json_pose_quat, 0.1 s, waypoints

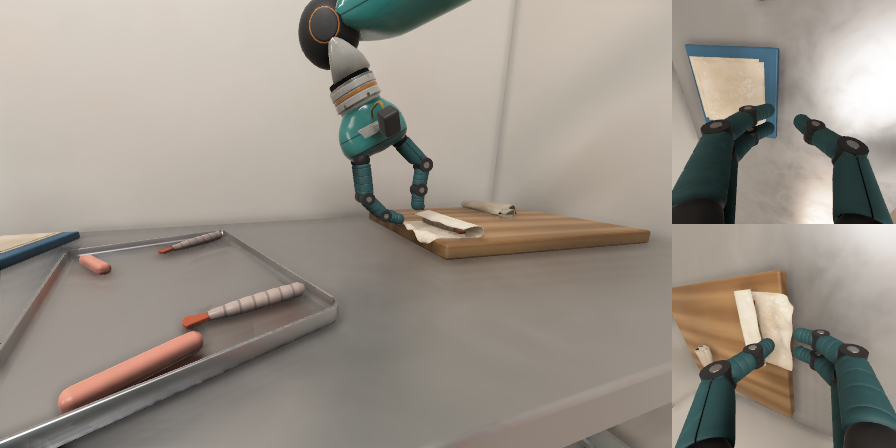R 507 -235 905, -6 -45 -89, 10 88 -46, 20, tips 0 -19 145, 12 19 146, -12 18 146. L 507 311 934, 21 0 -98, -98 1 -21, 21, tips 0 20 145, 12 -19 147, -12 -18 147. Base. Head -18 12. Camera 184 -29 959, 93 -30 -21, -31 -95 0
{"right": {"position": [0.507, -0.235, 0.905], "rotation": [0.016, -0.058, -0.970, 0.235], "gripper": 0.020, "thumb": [0.000, -0.019, 0.145], "index": [0.012, 0.019, 0.146], "middle": [-0.012, 0.018, 0.146]}, "left": {"position": [0.507, 0.311, 0.934], "rotation": [0.073, -0.698, 0.708, -0.075], "gripper": 0.021, "thumb": [0.000, 0.020, 0.145], "index": [0.012, -0.019, 0.147], "middle": [-0.012, -0.018, 0.147]}, "base": [0.000, 0.000, 0.000], "head": [-0.313, 0.209]}

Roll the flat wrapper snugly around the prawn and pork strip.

{"right": {"position": [0.508, -0.229, 0.899], "rotation": [0.014, -0.058, -0.963, 0.261], "gripper": 0.021}, "left": {"position": [0.507, 0.311, 0.935], "thumb": [0.000, 0.019, 0.146]}}
